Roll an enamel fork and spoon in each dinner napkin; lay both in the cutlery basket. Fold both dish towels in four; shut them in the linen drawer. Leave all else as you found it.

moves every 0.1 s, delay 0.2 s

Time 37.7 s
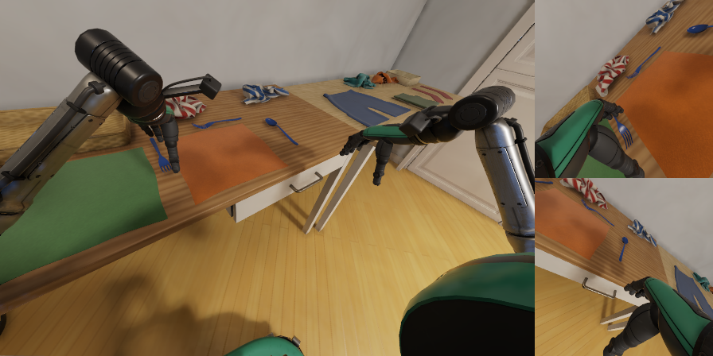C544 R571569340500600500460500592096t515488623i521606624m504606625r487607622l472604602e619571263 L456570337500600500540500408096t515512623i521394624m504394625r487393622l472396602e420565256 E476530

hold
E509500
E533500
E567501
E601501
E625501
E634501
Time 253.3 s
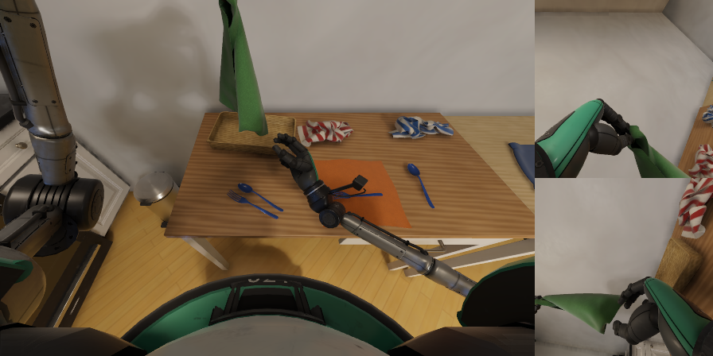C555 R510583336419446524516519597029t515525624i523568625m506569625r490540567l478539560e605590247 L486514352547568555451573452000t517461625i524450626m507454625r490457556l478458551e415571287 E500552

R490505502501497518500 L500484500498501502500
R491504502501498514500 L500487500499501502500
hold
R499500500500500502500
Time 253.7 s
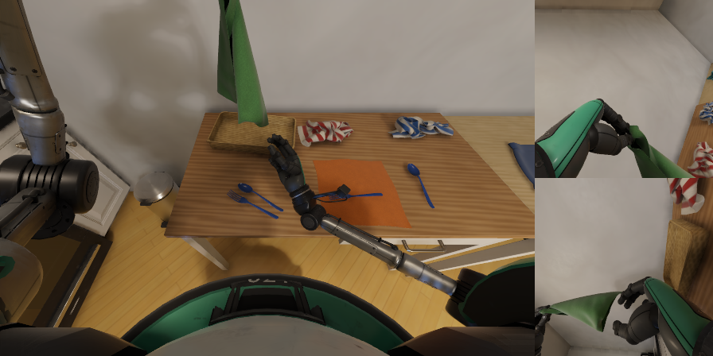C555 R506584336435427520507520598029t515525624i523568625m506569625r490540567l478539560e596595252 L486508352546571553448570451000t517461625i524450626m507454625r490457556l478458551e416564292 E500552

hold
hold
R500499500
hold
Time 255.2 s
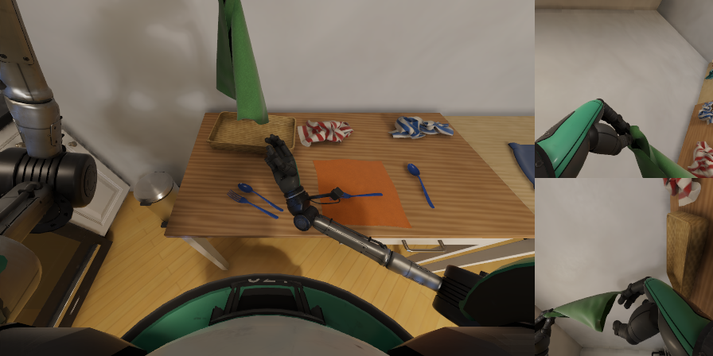C555 R506585336439423519505520598029t515525624i523568625m506569625r490540567l478539560e593596253 L486507352545572553447569451000t517461625i524450626m507454625r490457556l478458551e416562293 E500552

R488492499492490509500i500502500
R488492499492490509500
R489492498492490509500
R490492498492490509500
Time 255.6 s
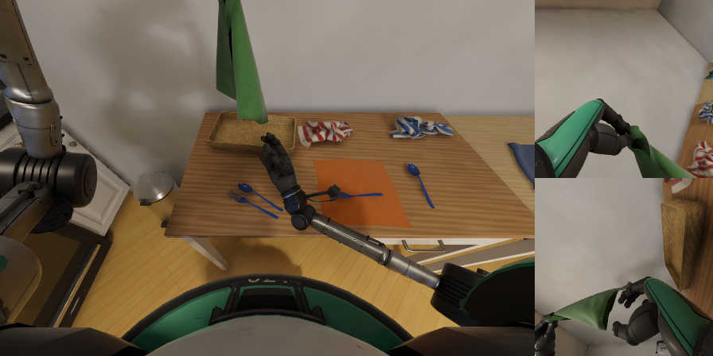C555 R503583336444419520495527596032t515523624i524570625m506571625r490540567l478539560e593596254 L486507352545572553447569451000t517461625i524450626m507454625r490457556l478458551e416562293 E500552

R489492498492490509500
R489491498492490509500
R488492498492490509500
R489492499493490509500
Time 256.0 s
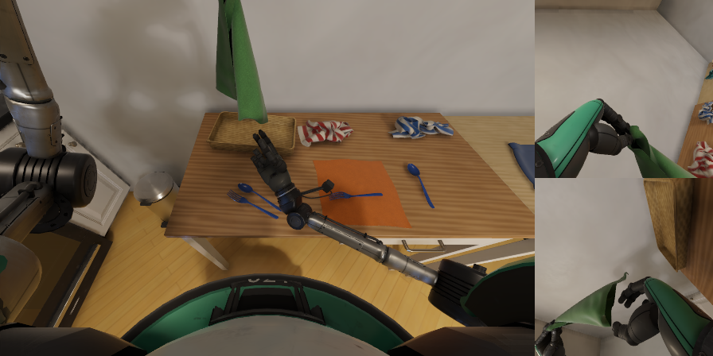C555 R499579336452415522477536590033t515523624i524571625m506571625r490540567l478539560e592596256 L486507352545572553447569451000t517461625i524450626m507454625r490457556l478458551e416562293 E500552

R489491499493490509500
R489491498492490509500
R490491498492490509500
R491491499493490508500
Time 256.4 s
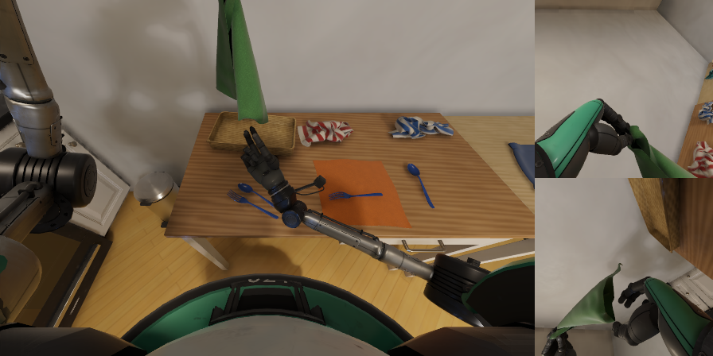C555 R494576335460412525460541582033t515523624i524571625m506571625r490540567l478539560e591595259 L486507352545572553447569451000t517461625i524450626m507454625r490457556l478458551e416562293 E500552

R493489501496494505500
R494488503498497502500
R496488505
R497488506
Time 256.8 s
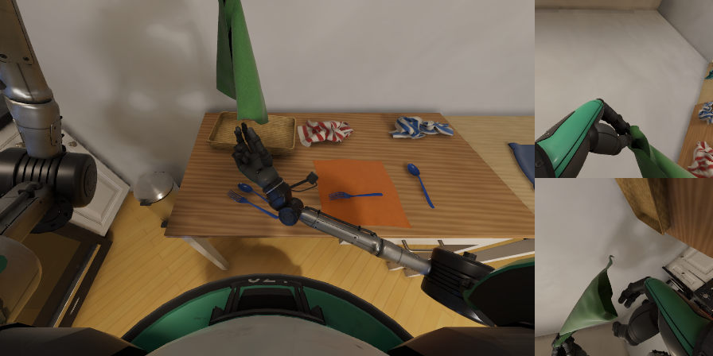C555 R491572335467410529446544572033t515523624i524571625m506571625r490540567l478539560e590595261 L486507352545572553447569451000t517461625i524450626m507454625r490457556l478458551e416562293 E500552

R497488506
R497488506
R497488505
R497488505
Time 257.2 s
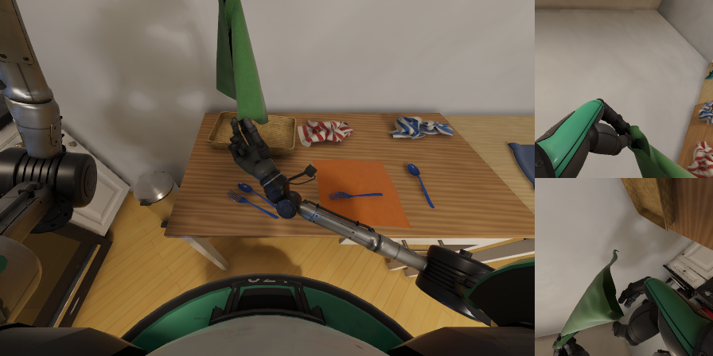C555 R489567337467410530445544571033t515523624i524571625m506571625r490540567l478539560e589595262 L486507352545572553447569451000t517461625i524450626m507454625r490457556l478458551e416562293 E500552

R498493503
hold
hold
hold
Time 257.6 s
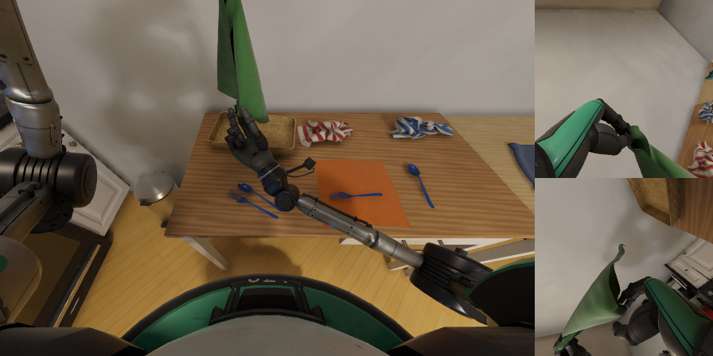C555 R488563339467410529445544571033t515523624i524571625m506571625r490540567l478539560e587595263 L486507352545572553447569451000t517461625i524450626m507454625r490457556l478458551e416562293 E500552

hold
hold
Rt500501500i500498500m500499500
Rt500505500i500495500m500495500
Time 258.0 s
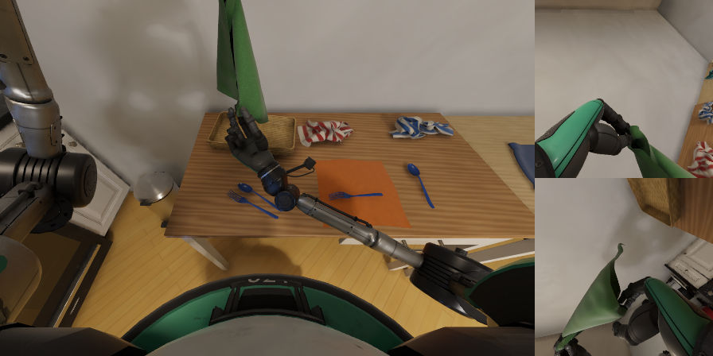C555 R488563339467410530445544571033t515523624i524571625m506571625r490540567l478539560e587595263 L486507352545572553447569451000t517461625i524450626m507454625r490457556l478458551e416562293 E500552

R500499500i500495500
Ri500495500m500495500
Rt500503500i500495500m500495500
Rt500503500i500495500m500495500
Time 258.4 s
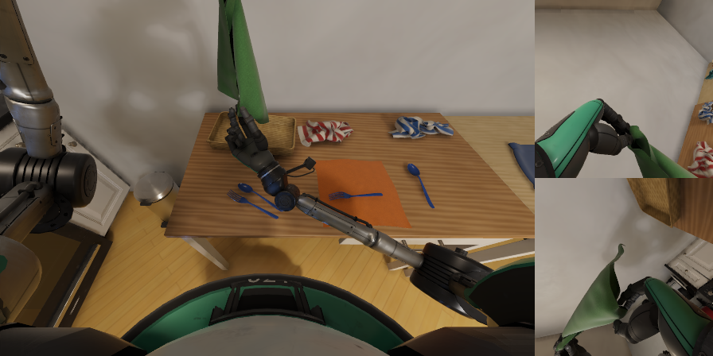C555 R488563339467410530445544571024t515527624i524566625m506566625r490540567l478539560e587595263 L486507352545572553447569451000t517461625i524450626m507454625r490457556l478458551e416562293 E500552

Rt500503500i500495500m500495500
Rt500504500i500494500m500495500
Rt500504500i500494500m500495500
Rt500504500i500494500m500495500
